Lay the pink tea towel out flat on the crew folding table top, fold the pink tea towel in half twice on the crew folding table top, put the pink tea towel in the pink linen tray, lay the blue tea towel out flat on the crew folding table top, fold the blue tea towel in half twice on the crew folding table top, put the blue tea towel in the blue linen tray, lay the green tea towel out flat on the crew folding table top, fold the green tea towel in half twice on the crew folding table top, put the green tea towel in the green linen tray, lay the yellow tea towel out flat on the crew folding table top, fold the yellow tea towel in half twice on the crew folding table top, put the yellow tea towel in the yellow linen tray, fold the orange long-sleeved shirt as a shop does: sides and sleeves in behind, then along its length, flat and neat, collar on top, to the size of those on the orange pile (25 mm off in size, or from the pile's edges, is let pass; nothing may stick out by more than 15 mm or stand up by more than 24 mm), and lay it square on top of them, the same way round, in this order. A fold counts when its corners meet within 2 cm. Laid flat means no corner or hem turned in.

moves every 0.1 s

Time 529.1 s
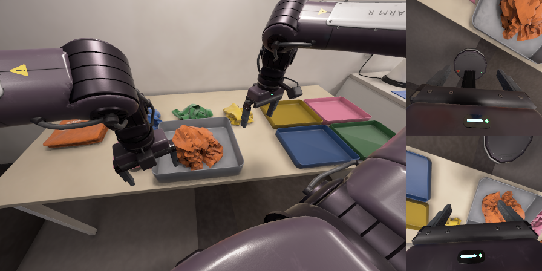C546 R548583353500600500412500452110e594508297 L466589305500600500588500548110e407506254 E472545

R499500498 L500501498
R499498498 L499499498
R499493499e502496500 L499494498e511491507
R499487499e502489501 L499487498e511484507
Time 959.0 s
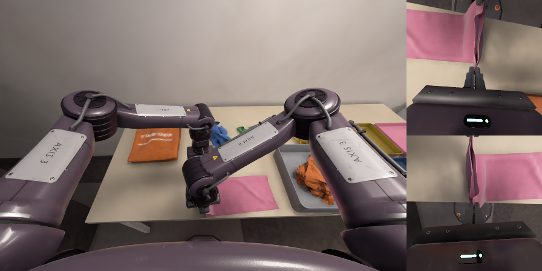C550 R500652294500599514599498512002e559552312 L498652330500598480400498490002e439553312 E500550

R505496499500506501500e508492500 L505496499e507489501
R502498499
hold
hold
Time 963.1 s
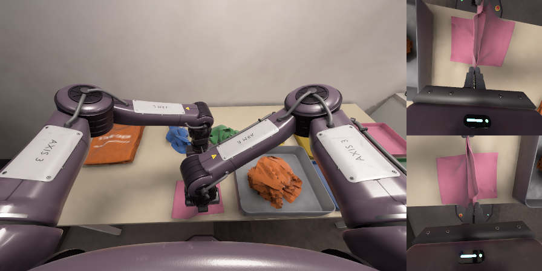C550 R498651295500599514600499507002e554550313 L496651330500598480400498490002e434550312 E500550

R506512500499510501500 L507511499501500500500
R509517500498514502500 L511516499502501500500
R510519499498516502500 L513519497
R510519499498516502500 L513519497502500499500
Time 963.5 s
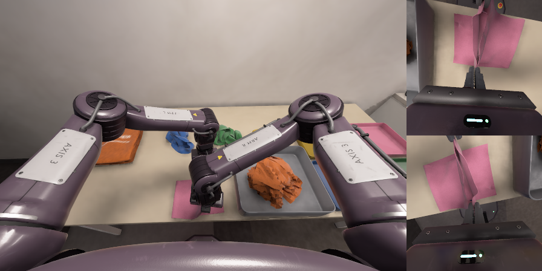C550 R502657295500599512599501489002e559555312 L500657330500598481400498491002e440554312 E500550

R510520499498516501500 L512519497502500499500
R510520500498516501500 L511519498
R510519500498515501500 L511519499502501500500
R510518501498513501500 L510518501
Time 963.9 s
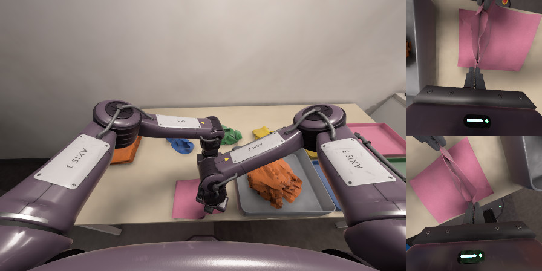C550 R507666295500600508593503463002e565562311 L507666329500599483400499492002e446560311 E500550

R509518500498512501500 L509517500502500500500
R508517499499512501500 L509516499
R508517499499511501500 L508517499502500500500
R509517500499511501500 L508517500502500500500
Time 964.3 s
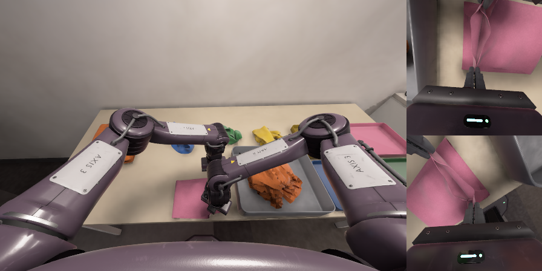C550 R511673296500600506586503449002e570567309 L510672330500599485400499492002e452565310 E500550

R509517500498511500500e519504494 L508517500502500499500
R508516500499510500500e517503494 L508516500502500499500
R505511500499508500500e516502495 L505511500
R503507499499505500500 L503507498501500500500
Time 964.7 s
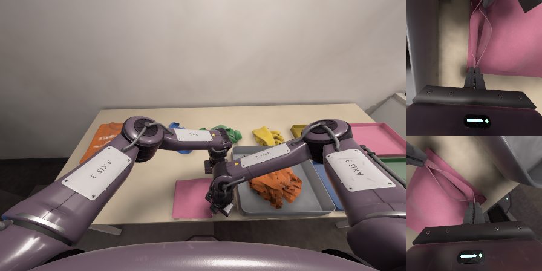C550 R515679296500600504577502436002e573570307 L514679330500599487400499492002e457569308 E500550

hold
hold
R499501499 L497501499
hold
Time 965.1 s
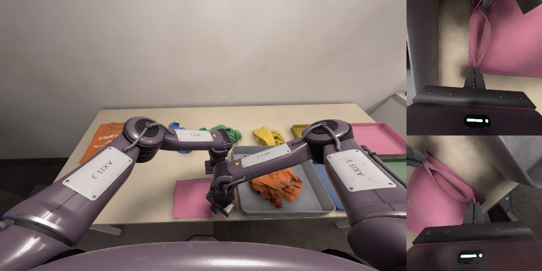C550 R515679296500600503577502436002e573570307 L515679330500599488400499492002e458569308 E500550

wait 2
R498501499 L497501498
hold
L497500498
R498500499
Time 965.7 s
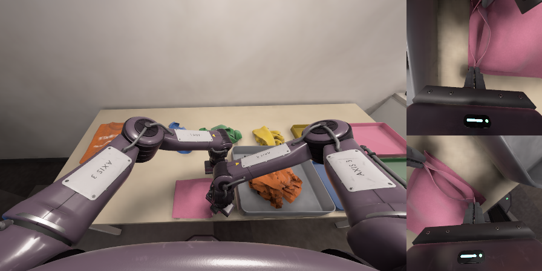C550 R515680296500600503577502436002e573570307 L514679330500599488400499492002e457569308 E500550

hold
hold
hold
R499501499500500501500 L498501499501500500500
R499502499501500502500 L498502499502500501500
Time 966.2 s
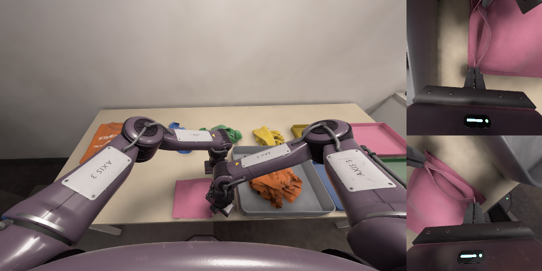C550 R515679296500600503577503436002e574570307 L514679330500599488400499492002e457569308 E500550

R500502499501500505500 L499502500503500502500
R500502499500500507500 L500502501504500502500
R500502499500500509500 L500501502505500503500
R500502499501500510500 L500501503506500503500
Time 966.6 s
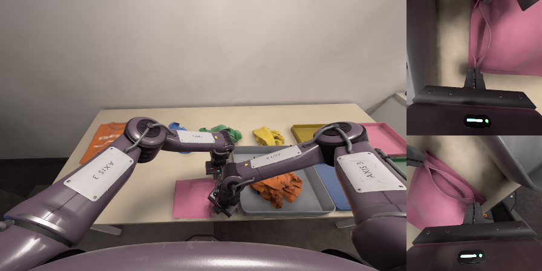C550 R515680296490599504576511436002e581570304 L515679331497600493400496491002e460569307 E500550

R500501499501500510500 L499501504506501503500
R499501499500500510500e535498480 L499502503506501503500e517506492
R499501499500500509500e534501477 L499501503506500503500e516508492
R500502499501500508500e531501478 L499501503505500503500e516507492
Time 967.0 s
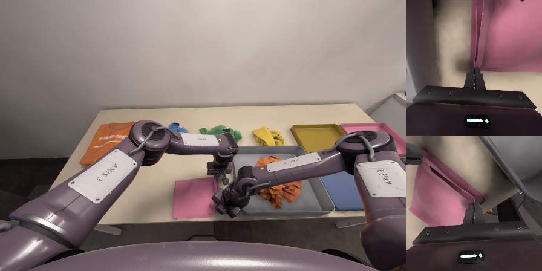C550 R515681296475597505574522436002e592571298 L515681333492600502401492492002e462571306 E500550

R501502498500500506500e524499483 L499501502504500502500e515505494
R500502498500499503500 L499501500503500501500e513505494
R499501497 L498501500e512504495
R499501497499500500500
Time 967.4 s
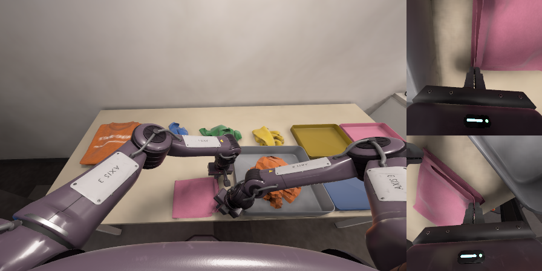C550 R516681296470595506573527437002e596572295 L515681333490599505401490491002e462573305 E500550

hold
hold
R500503498 L499502500
R501505498499500500514 L499504500500500500514
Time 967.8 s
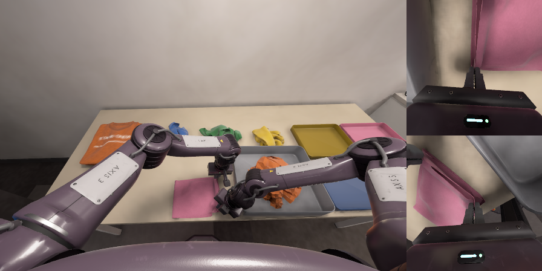C550 R516681297470595506572527436002e597571294 L515681333490599505401490491002e462573305 E500550

R501507497499500500504 L499505500500500500504e513509492
R501507497500500500510 L499505500501500500510e512510492
hold
R500502500500500499505 L499502499501500500518
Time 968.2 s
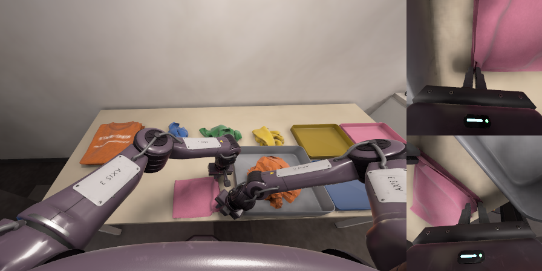C550 R517683296469595506572528436016e597572294 L516683334490599505401490491005e463575304 E500550

R500501499 L500501498
R501501498e512500490 L501500498
R503501496e516502485 L502500498
R506501494e518500484 L504500498e517505491
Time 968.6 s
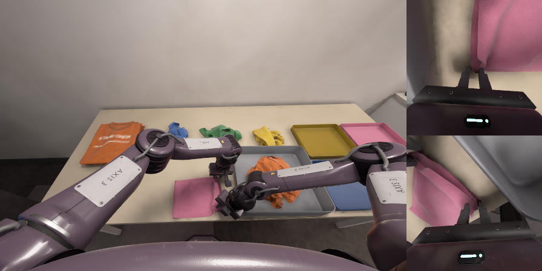C550 R518683295470595506572527436021e599574292 L517683334490599506401490491020e465576303 E500550

R507501494 L505500498e518507490
R507500494 L504500498e518505491
R505495495 L503494499
R503488496 L502488499
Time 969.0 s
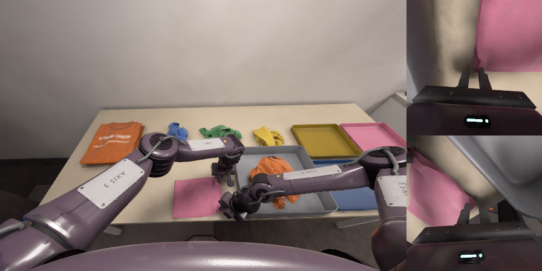C550 R521682293470595506572527436021e602573289 L520682334490599506401490491020e466577302 E500550

R502481497 L501482499
R501477497 L501480499
R500480498 L500482498
R499485499 L499485498
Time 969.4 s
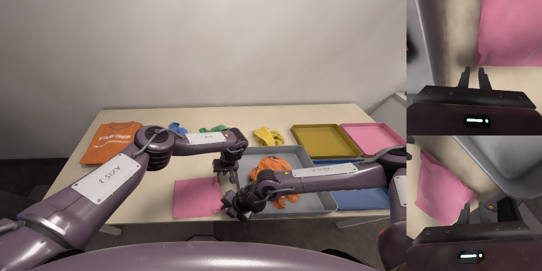C550 R522673292470595506572527436021e606568287 L521674334490599506401490491020e465573305 E500550

R499492500 L498492498
hold
R499501499
hold
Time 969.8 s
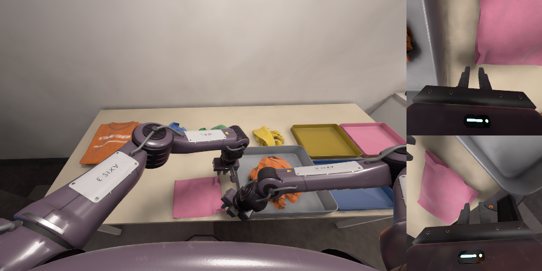C550 R522671292470595506572527436021e606567287 L521671334490599506401490491020e464572305 E500550

B499500500
B491500500
B477500499
B462501498
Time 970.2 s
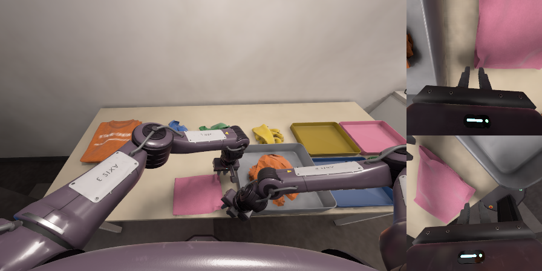C550 R522671291470595505572527436021e607567286 L521672333490599505401490491020e464571304 E500550

R499499494 B451502498
B445502498
B446501498
B453501498
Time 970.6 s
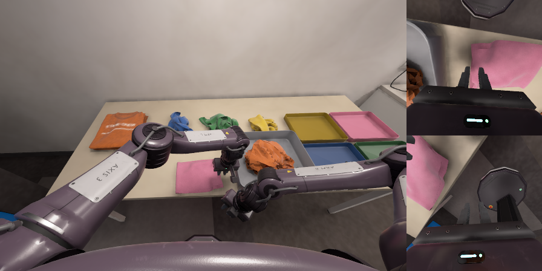C550 R522671293470595506572527436021e607567291 L521671335490599506401490491020e464572309 E500550

B465501499
B480501500
hold
hold
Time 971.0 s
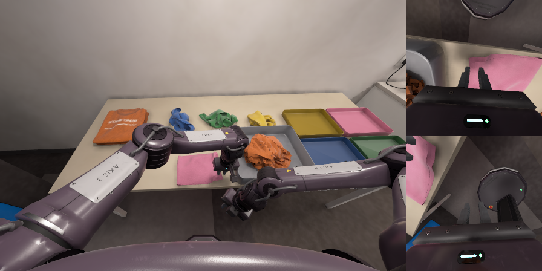C550 R522671293470595506572527436021e606567288 L521671335490599506401490491020e464572306 E500550

hold
hold
hold
hold
